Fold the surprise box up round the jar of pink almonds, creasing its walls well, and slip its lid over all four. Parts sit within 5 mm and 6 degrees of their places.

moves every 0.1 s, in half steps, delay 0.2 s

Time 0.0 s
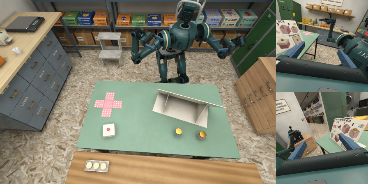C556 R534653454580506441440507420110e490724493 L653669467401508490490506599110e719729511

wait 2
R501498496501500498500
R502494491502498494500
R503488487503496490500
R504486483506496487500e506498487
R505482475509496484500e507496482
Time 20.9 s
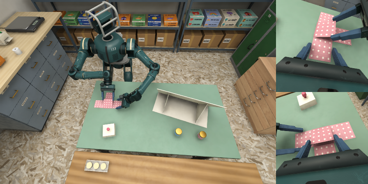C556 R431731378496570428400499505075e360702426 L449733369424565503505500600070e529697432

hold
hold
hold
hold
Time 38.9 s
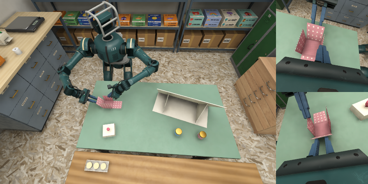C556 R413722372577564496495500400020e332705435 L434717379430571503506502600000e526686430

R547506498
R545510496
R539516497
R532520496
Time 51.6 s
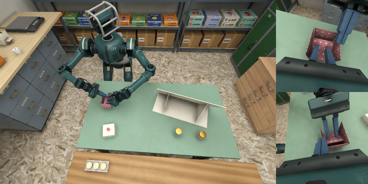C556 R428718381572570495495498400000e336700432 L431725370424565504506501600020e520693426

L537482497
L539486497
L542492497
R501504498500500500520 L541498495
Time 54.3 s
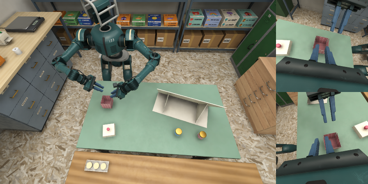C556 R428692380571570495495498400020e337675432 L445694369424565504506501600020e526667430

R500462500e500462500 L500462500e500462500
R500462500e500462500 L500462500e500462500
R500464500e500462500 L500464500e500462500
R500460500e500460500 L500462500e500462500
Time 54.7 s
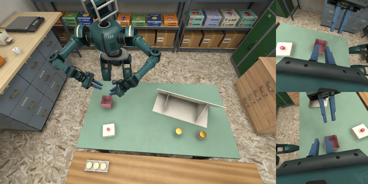C556 R428684380571570495495498400020e337666432 L445686369424565504506501600020e526658430

R500462500e500462500 L500462500e500462500
R500464500e500464500 L500464500e500462500
R500464500e500462500 L500462500e500462500
R500460500e500460500 L500460500e500460500
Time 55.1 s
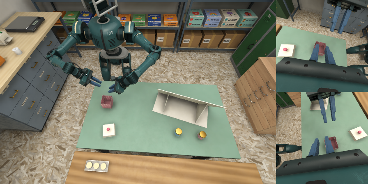C556 R428676380571570495495499400020e337658432 L445678369424565504506501600020e526650430

R500458500e501460498 L500460500e500460500
R500464500e501466498 L500466500e501464498
R500462500e500462500 L500462500e500462500
R502464501e500462500 L500462500e500464500
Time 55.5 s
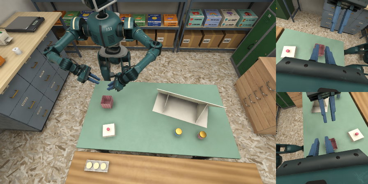C556 R428668380571570495495498400020e337650432 L445670369424565504506501600020e526642430

R500464500e500462500 L500462500e500464500
R500468500e500464500 L500468500e502462501
R500474500e499468502 L500476500e502466501
R500486500e500480500 L500486500
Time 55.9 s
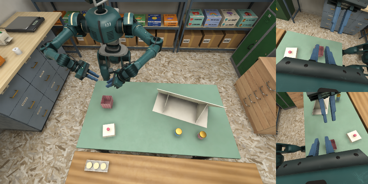C556 R428660381571570495495498400020e337642432 L445662369424565504506501600020e526634430

L500494500
hold
hold
hold
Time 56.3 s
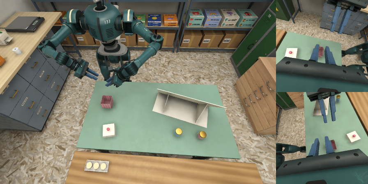C556 R428659380571570495495499400020e337640432 L445660369424565504506501600020e527632430

hold
R458512509502502507503
R416526518504506511507
R392534521504510511500
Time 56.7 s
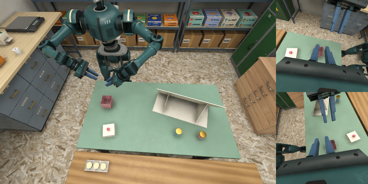C556 R425659381570571495494499400022e334639433 L445660369424565504506501600020e527632430

R392536521505510512504
R398534521504508514500
R401532520504508514504
R400532522505508512500
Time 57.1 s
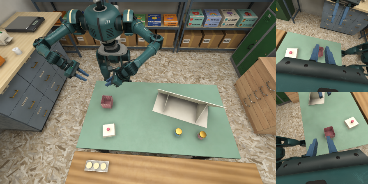C556 R402666386563577492487501401031e319641443 L445660369424565504506501600020e527632430

R398534521505508512503
R400532522505508512500
R400532522505508515504
R397534522505508515500
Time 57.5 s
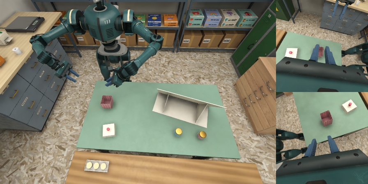C556 R381673391555583491481502402038e308642455 L445660369424565504506501600020e527632430

R394534522504508514504
R395532524505508512500
R395532524505510512503e471488552
R398534524504510514500
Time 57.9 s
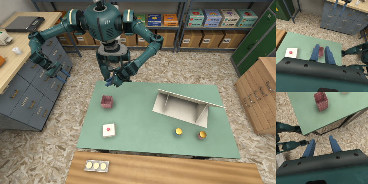C556 R358680396546588491474504403046e301641467 L445660369424565504506501600020e527632430

R400534522504508514504
R400534522504508514500
R399532519504510514504
R399532519505510512500
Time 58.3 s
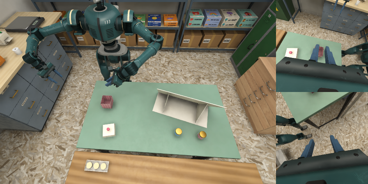C556 R337688401537593491468504405053e296640477 L445660369424565504506501600020e527632430

R398532521505508512504
R397532519504508514500
R397532519504508514503
R397530522504510514500
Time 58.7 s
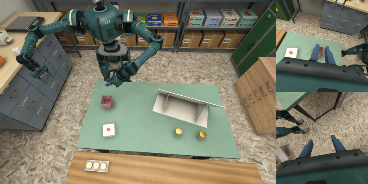C556 R315695405527596492461503408061e294639484 L445660369424565504506501600020e527632430

R397532525504510514504
R397532525504508514500
R398532524504508514504
R400530522504510514500
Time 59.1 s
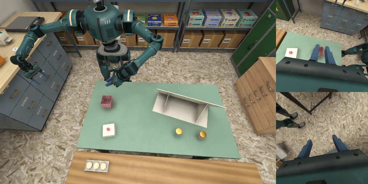C556 R293701410518598493455502411068e293640487 L445660369424565504506501600020e527632430

R404526520504508514500
R440516512503504508500
R479506503
hold
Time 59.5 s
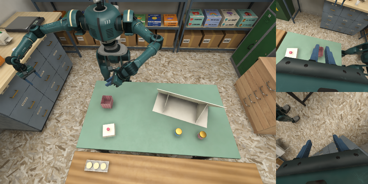C556 R274707415509599496450501413072e294641487 L445660369424565504506501600020e527632430

hold
hold
hold
B500502504
B500506516
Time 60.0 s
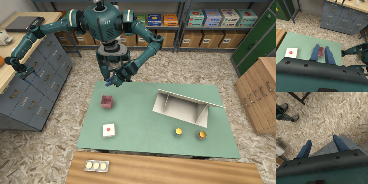C556 R274707414509600496450501413072e294641487 L445660369424565504506501600020e527632430

R503498500 B500512532
B499518548
B499523560
B498525567
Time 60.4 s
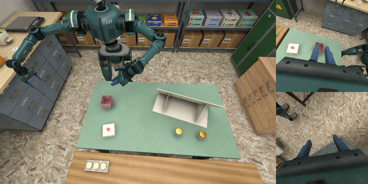C556 R287707402510599497458501409072e301641475 L461660370424565498498501600020e538632439

B498526568
B498524565
B499521556
B499516544
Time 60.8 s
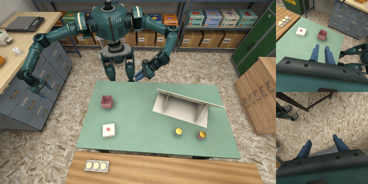C556 R323706377510600499477501403072e321641451 L500660380426565483478501598020e561632463

B500511529
B501505513
B504503507
B510505511
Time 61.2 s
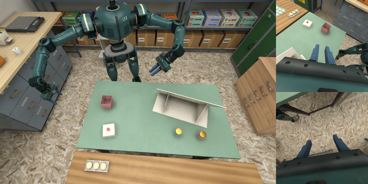C556 R342706367510600500486501401072e333641441 L517660388428564476469501595020e570632475

B518510521
B526515531
B533520540
B539524547
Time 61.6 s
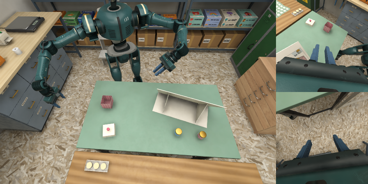C556 R355706356510599500491501400072e343641430 L529660387429565472464501593020e578632477

B544527553
B548530559
B552533565
B556536569
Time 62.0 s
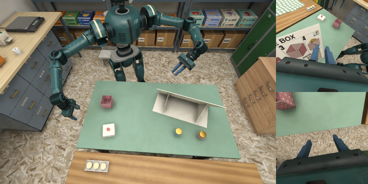C556 R398707330510599502507501400072e374641401 L565660387435565461450501586020e598632484

B558537572
B559538573
B559538574
B559538573
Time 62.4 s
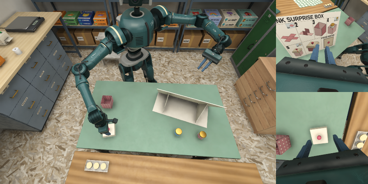C556 R461707306509599504528501404072e423641370 L613660397444565448432501574020e625632499

B558537572
B556536568
B553533565
B548530560
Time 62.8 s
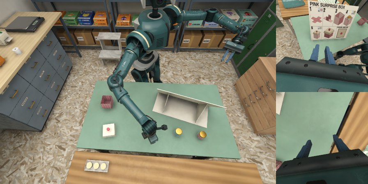C556 R529707296508600506548501412072e478641350 L657660417457565437418501558020e647632519

B543527554
B538524547
B532519539
B526515531
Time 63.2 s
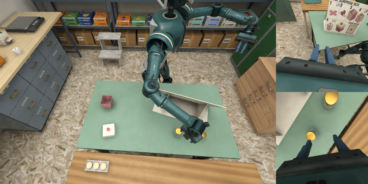C556 R581706298507600507562501421072e522641343 L688660439467565431410501543020e661632538

B519510522
B511506513
hold
hold
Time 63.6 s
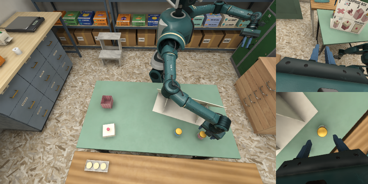C556 R604706302506600507567501426072e541641342 L700660450472565429407501537020e666632547

hold
hold
hold
hold
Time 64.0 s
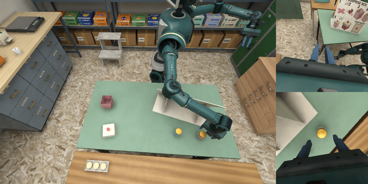C556 R603706302507600507567501426072e541641342 L700660450472565429407501537020e666632547

hold
R500530503
R503558505
R503566508
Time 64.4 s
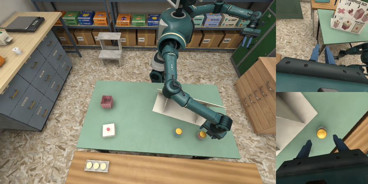C556 R604709302507600507567501426072e541641343 L700660450473565429407501537020e666632547

R500556506500502500490
R499542504
R499528502
R499514502
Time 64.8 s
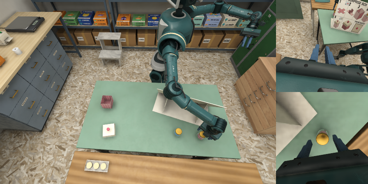C556 R604721303507599507566501425062e543645343 L700660450473565429407501537020e666632547

R497508500
hold
R499502502500500500480
hold
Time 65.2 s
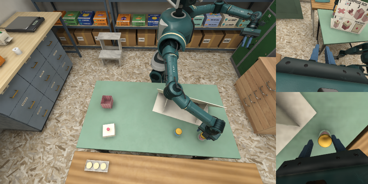C556 R604722303507599507567500425062e544645343 L700660450473565429407501537020e666632547

hold
hold
hold
hold
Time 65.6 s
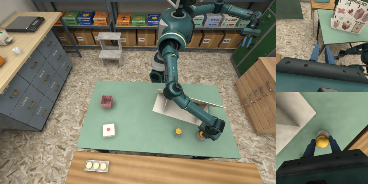C556 R604722303508599506566500425044e543645343 L700660450472565429407501537020e666632547

R496484502
R496464502502498501500
R489446498500492500500
R476440500500484500500
R464442499500474500500
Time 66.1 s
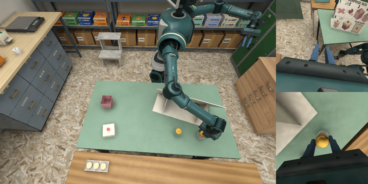C556 R603716303507600507568501427044e541643343 L700660450472565429407501537020e666632547

R456450499500466500500
R451454502500464500500
R448454505500464500500
R448456505502462501500
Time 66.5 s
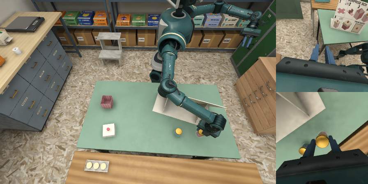C556 R594705303505600508583500444044e532638344 L700660450472565429407501537020e666632547

R449458504502462501500
R449458504500464500500
R452458504500466500500
R469472502502478501500
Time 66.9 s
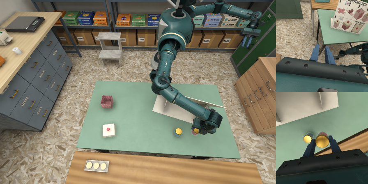C556 R583696304503600509595500469044e523633346 L700660450472565429407501537020e666632547

hold
R500500500500500500500
hold
hold
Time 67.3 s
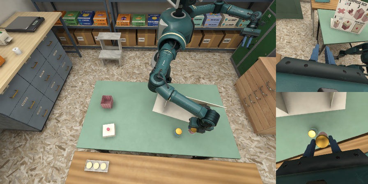C556 R579692305501600510598501479044e520632347 L700660450472565429407501537020e666632547

B499500499
B495500493
B487500482
B477500468
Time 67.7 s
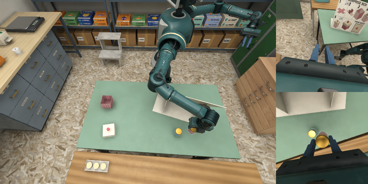C556 R578692305501600510598501478044e519632348 L699660449472565429407501538020e666632546

B467501455
R497498500 B460501444
B454502436
B449503430
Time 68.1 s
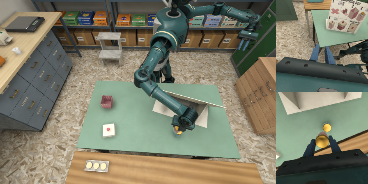C556 R544693309503600510594501466044e491632359 L683660437463565433413501549020e662632537

B446503426
B446503424
B447503424
B449503428
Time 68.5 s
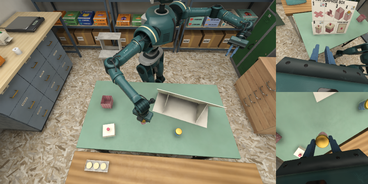C556 R488692326505600509584501446044e447632387 L651660422450565443425501567020e653632524

B453502434
B459502443
B467501453
B475501465
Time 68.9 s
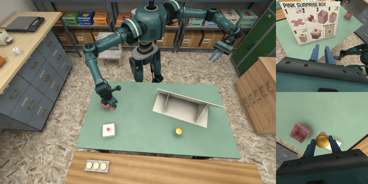C556 R441692353507600507572500431044e413632420 L620660414439565454440501580020e642632513

B485500478
B494500491
hold
hold
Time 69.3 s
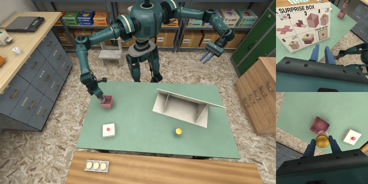C556 R425692365507600507567500425044e403632434 L608660413436565458446501584020e638632510

hold
hold
R508512515
R518528526
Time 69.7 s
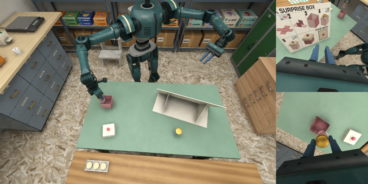C556 R426692364507600507567501426044e403632433 L609660412436565458446501584020e638632510

R518534531500502500500
R515536529
R507544519
R502552507
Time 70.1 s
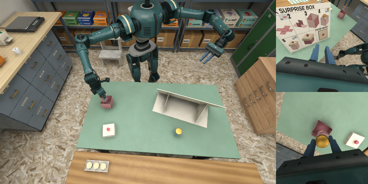C556 R429699370507600507566501425044e401630436 L609660412436565458446501584020e638632510

R502558501
R502556501
R500548500
R500538500
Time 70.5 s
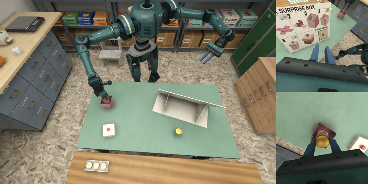C556 R430711371507600507566501425044e402632434 L609660412436565458446501584020e638632510

R500534500
R500532500
R500528500
R500518500
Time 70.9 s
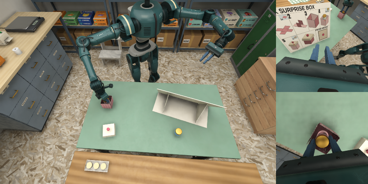C556 R430719371507600507566501425044e404634432 L609660412436565458446501584020e638632510

R498508499
R500502500500500500506
R500500500
hold
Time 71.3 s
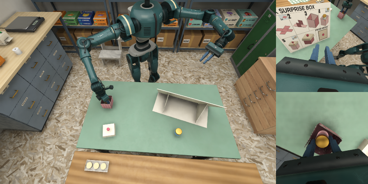C556 R430722371507600507566501425045e404634431 L609660412436565458446501584020e638632510

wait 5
R501500498
hold
hold
hold
R502484501
R502466501
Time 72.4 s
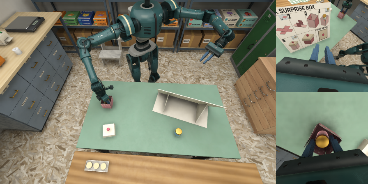C556 R430722371507600507566501425050e404635431 L609660412436565458446501584020e638632510

R500448500
R501442498
R503452490498508496500
R507468482498518493500
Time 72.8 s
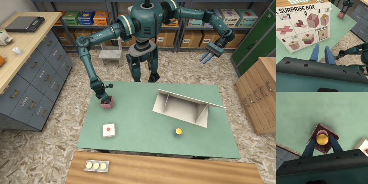C556 R430714371507600507566500425050e403632434 L609660412436565458446501584020e638632510

R508482475498526490500
R509492471496532486500
R509498468495534485500
R509500465496534486500
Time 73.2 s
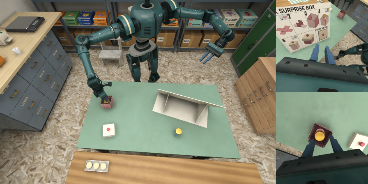C556 R432708367513599504554496416050e403632434 L609660412436565458446501584020e638632510

R508500462496534486500
R508500460495534488500
R507500464495534488500
R506498468493534486503
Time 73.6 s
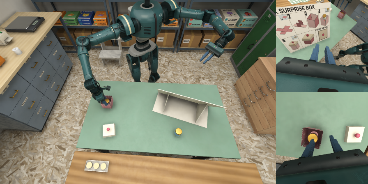C556 R433708359524597496530488405050e404633432 L609660412436565458446501584020e638632510

R506498471495534485500
R506498471496534486497
R506498468496534486500
R507498467495534488500
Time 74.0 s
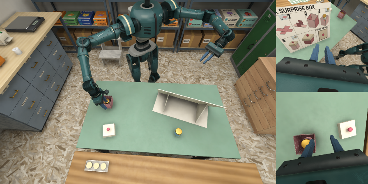C556 R435707353531594485504483402053e404634431 L609660412436565458446501584020e638632510

R506498466495534488500
R506500466495534488500
R505500467495534485500
R505502467495534485500
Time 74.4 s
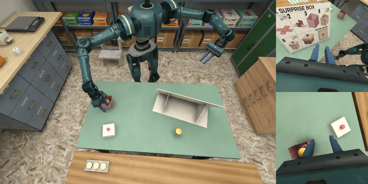C556 R436707346535590473477481405049e405635430 L609660412436565458446501584020e638632510

R505502467495534488500
R506504468495534488500
R505506470496534486500
R502508470496534486500
